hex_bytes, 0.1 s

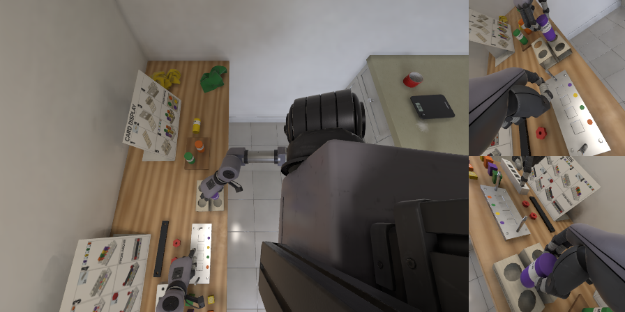R -96 835 114, 0 100 0, -85 0 -53, 35, tips 15 23 124, 23 73 125, 5 73 124, -12 43 56, -28 40 51. L -172 818 -184, 3 98 -21, 12 -21 -97, 0, tips 33 -78 95, 26 -110 121, 5 -40 64, -11 -37 59, -27 -36 54. Base. Camera 1854, 0 94 34, 100 0 0

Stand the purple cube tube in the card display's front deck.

880820842800800800CB8800800800800800800800800800800800800800800800800800800800800800FFF800800800800800800800800800800800800800800800800800800
